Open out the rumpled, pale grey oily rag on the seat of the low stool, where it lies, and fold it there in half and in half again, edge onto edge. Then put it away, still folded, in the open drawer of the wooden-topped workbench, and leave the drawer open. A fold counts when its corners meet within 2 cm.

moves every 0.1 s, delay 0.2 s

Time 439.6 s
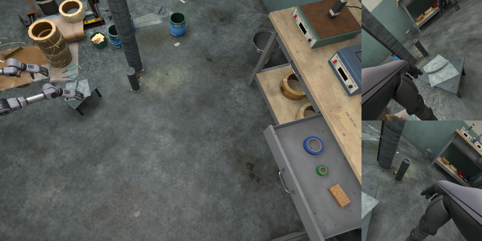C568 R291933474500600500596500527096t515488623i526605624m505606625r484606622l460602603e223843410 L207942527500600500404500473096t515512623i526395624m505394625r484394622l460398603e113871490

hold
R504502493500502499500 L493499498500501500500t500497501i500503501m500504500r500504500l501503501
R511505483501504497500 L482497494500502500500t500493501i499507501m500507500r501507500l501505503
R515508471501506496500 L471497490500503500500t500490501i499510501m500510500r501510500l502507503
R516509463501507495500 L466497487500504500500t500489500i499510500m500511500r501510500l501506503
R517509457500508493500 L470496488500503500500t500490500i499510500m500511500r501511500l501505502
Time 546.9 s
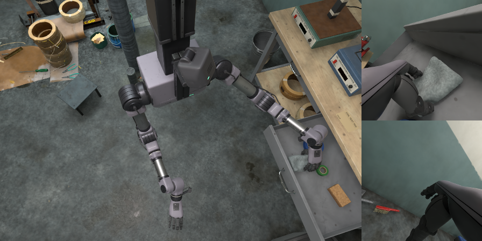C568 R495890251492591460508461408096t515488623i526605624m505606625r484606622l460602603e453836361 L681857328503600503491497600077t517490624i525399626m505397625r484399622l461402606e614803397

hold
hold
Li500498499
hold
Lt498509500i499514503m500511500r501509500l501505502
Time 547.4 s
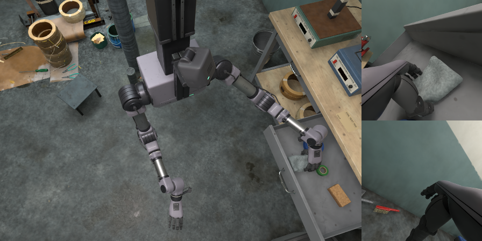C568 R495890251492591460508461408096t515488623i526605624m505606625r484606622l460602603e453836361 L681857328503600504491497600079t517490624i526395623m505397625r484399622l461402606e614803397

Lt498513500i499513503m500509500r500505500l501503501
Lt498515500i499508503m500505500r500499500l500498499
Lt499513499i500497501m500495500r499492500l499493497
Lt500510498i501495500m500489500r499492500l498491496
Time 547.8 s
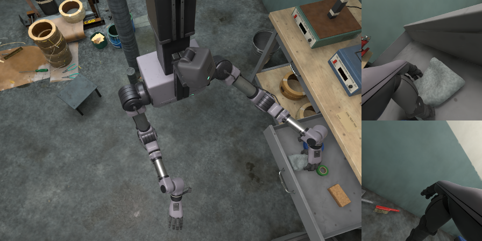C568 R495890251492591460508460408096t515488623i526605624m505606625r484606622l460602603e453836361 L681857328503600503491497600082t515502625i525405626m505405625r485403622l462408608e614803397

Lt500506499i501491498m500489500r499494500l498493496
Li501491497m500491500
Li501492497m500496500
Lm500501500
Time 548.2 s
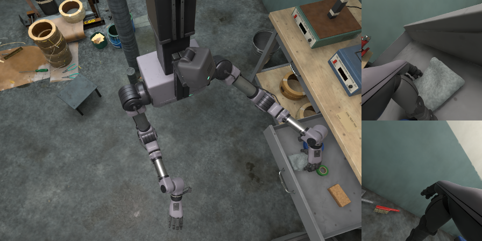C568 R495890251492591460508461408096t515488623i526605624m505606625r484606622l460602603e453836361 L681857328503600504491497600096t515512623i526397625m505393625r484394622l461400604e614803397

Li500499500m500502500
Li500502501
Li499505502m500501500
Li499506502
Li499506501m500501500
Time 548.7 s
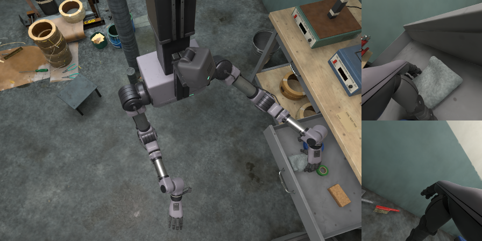C568 R495890251492591460508461408096t515488623i526605624m505606625r484606622l460602603e453836361 L681857328503600504491497600096t515512623i526394624m505393625r484394622l461401605e614803397

L500500501i499505501
L500494501i500504501
L500486500i500504501
L500477500i500499500
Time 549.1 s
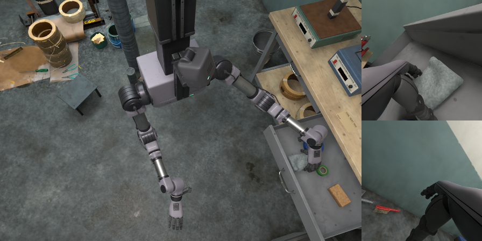C568 R495890251492591460508461408096t515488623i526605624m505606625r484606622l460602603e453836361 L681857328503600504491496600096t515512623i525400625m505394625r484394622l461401605e614803397

L500470500i501494499
L498464501499498501500i501493498
L496460502499495501500
L495459503499494501500
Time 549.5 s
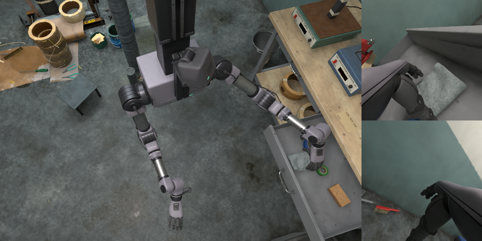C568 R495890251492591460508461408096t515488623i526605624m505606625r484606622l460602603e453836361 L681846328503600504491496600096t515512623i526397625m505394625r484394622l461401605e616801401

L495461503498494502500i500497499
L496462502498494502500
L496464502498495501500
L497470502499496501500
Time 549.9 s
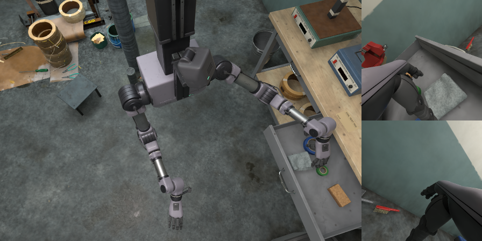C568 R495890251492591460508461408096t515488623i526605624m505606625r484606622l460602603e453836361 L679831329502600502483498599096t515512623i525399626m505394625r484394622l461401605e619799407

L497479501499497501500
L498488500
hold
hold
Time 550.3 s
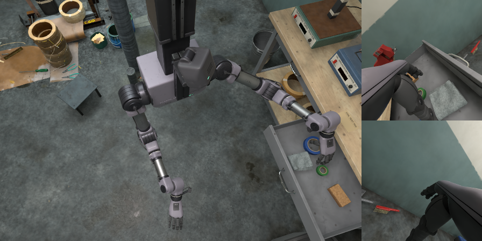C568 R495890251492591460508461408096t515488623i526605624m505606625r484606622l460602603e453836361 L677817330501600500477500597096t515512623i526397625m505394625r484394622l461401605e621795411

hold
Lt500507497
hold
hold
hold
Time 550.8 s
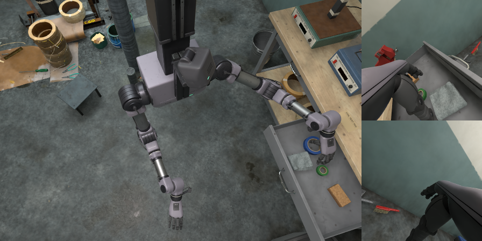C568 R495890251492591460508461408096t515488623i526605624m505606625r484606622l460602603e453836361 L677817330500600500477500597096t515516622i526397625m505394625r484394622l461401605e622795411

hold
hold
Li500498499
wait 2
L503512499500502501500
L506525497500504501500
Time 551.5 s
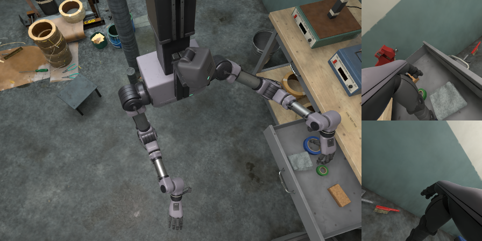C568 R495890251492591460508461408096t515488623i526605624m505606625r484606622l460602603e453836361 L677817330500600500477500597096t515519620i526399626m505394625r484394622l461401605e621795411

L507532495500505501500
L508534495500505500500
L509536495500506500500
L508536496500506500500
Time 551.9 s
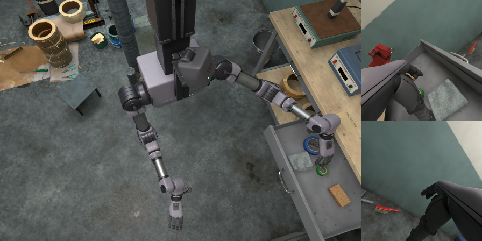C568 R495890251492591460508460408096t515488623i526605624m505606625r484606622l460602603e453836361 L679828329499600500483500598096t515519620i525399626m505394625r484394622l461400604e619797405

L508536496500505500500
L506536496500504500500
L503534497
L501531499
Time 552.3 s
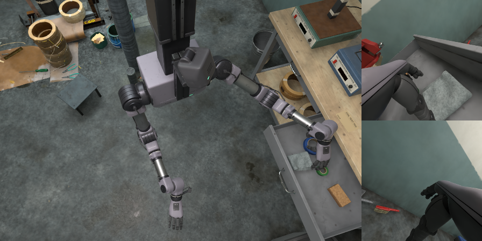C568 R495890251492591460508460409096t515488623i526605624m505606625r484606622l460602603e453836361 L683844327498600500491500600096t515519620i525399626m505394625r484394622l461400604e617797395

L500525500
L500517500
L500508500
hold
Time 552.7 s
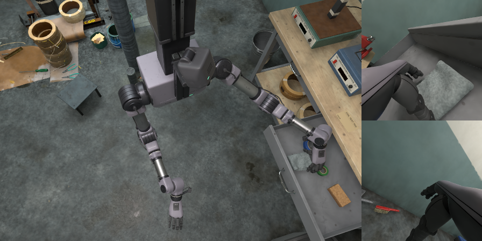C568 R495890251492591460508460408096t515488623i526605624m505606625r484606622l460602603e453836361 L683856326498600500492500600096t515519620i525399626m505394625r484394622l461400604e616796390

hold
hold
Lt499505498i501493498m500508500r501506500
Lt500496502i501495498m500518501r501514502
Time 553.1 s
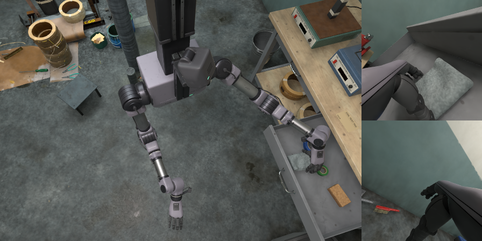C568 R495890251492591460508461408096t515488623i526605624m505606625r484606622l460602603e453836361 L683857327498600500492500600096t515519620i525399626m505394625r484394622l461400604e616796390

Lt501490504m500517500r501514502
Li500498499m500511500r501512500
Lr501508499
Lr501506498
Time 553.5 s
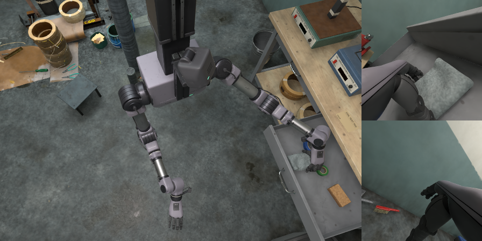C568 R495890251492591460508461408096t515488623i526605624m505606625r484606622l460602603e453836361 L683857327498600500492500600092t515512623i526398625m505412625r485409623l461400604e616796390

hold
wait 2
Lt499510496
Lt498514494
hold
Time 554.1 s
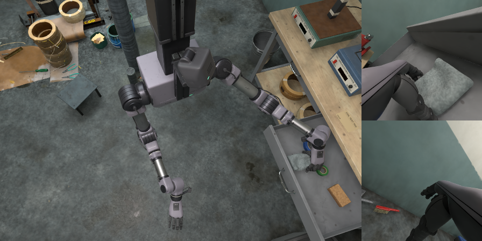C568 R495890251492591460508461408096t515488623i526605624m505606625r484606622l460602603e453836361 L683857327498600500492500600090t516510624i526398626m505413625r486415621l461399604e616796390

hold
hold
hold
hold
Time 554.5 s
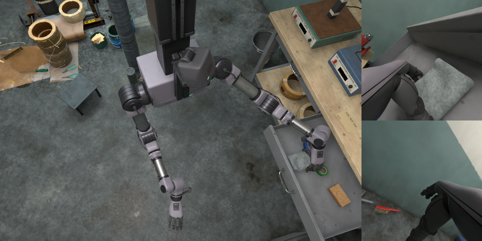C568 R495890251492591460508461408096t515488623i526605624m505606625r484606622l460602603e453836361 L683857327498600500492500600096t514524618i526398626m505413625r486415621l461399604e616796390

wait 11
L500498499506500498500
L500496497512500496500
L499495495514500495500
L498496496514500495500
L498496497515499496500
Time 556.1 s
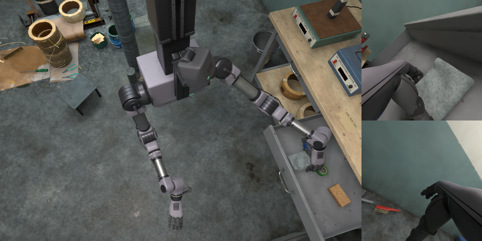C568 R495890251492591460508460408096t515488623i526605624m505606625r484606622l460602603e453836361 L684856326502599511491489599096t514524618i526398626m505413625r486415621l461399604e614795384

L498496496515498495500
L499495495515498495500
L498496495514499496500
L498497496509500497500
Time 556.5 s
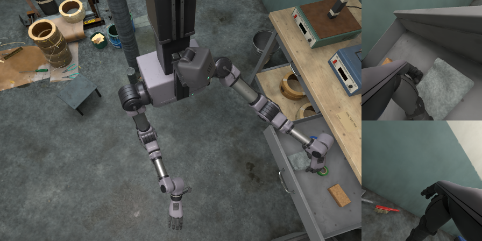C568 R495890251492591460508460409096t515488623i526605624m505606625r484606622l460602603e453836361 L683854326508594532488469594096t514524618i526398626m505413625r486415621l460399604e611788373

Li501495498
Li500496498
hold
L500500500i501493497
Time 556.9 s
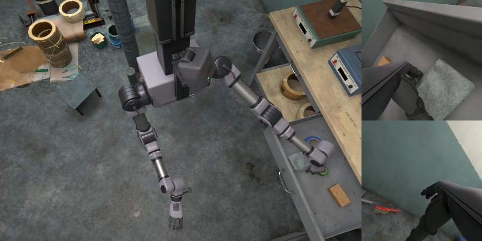C568 R495890251492591460508460408096t515488623i526605624m505606625r484606622l460602603e453836361 L683853325511590542486460591096t514524618i526398625m505413625r486415621l460399604e610782367

Lt500503499i501491497
Lt501493504
Lt502482507
Lt503474506
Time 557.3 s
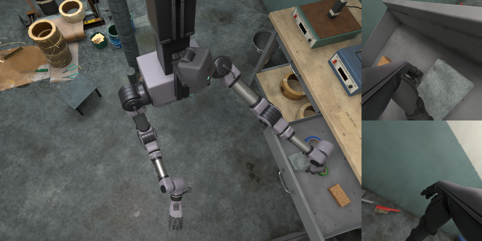C568 R495890251492591460508461408096t515488623i526605624m505606625r484606622l460602603e453836361 L683853325511590542486460591096t514523618i526394624m505413625r486415621l460399604e610782367

Lt504464505
Lt505461501
Lt504470499
hold
